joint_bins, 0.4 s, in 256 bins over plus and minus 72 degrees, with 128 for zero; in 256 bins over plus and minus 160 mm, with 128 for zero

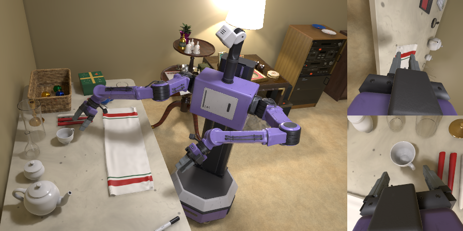R joints 104 -3 -72 87 132 -63 -54, 566 -633 98, 59 -30 -75, -45 -89 0, 94. L joints 107 35 73 105 53 48 -61, 599 5 153, 61 -44 -66, 44 -51 74, 24. Torso joints 602. Camera 1461 304 1119, -74 -31 -60, -46 88 10

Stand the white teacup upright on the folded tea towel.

118 136 128 107 125 136 136 254 128 128 128 128 128 128 128 66 128
